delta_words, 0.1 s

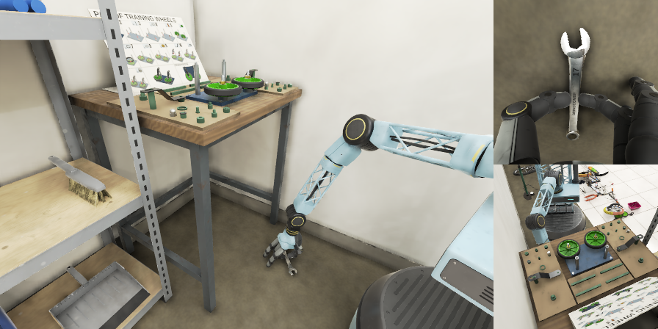R 236 999 830, -5 100 -1, -98 -5 -20, 10, tips 0 -20 157, 30 101 173, 0 14 160, -30 102 173. Base. Camera 1012, 2 49 87, 100 -3 0

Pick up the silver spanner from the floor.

R up 6 tipright 1 close 10t500502499i500499501m500496498r500500500 B500500500
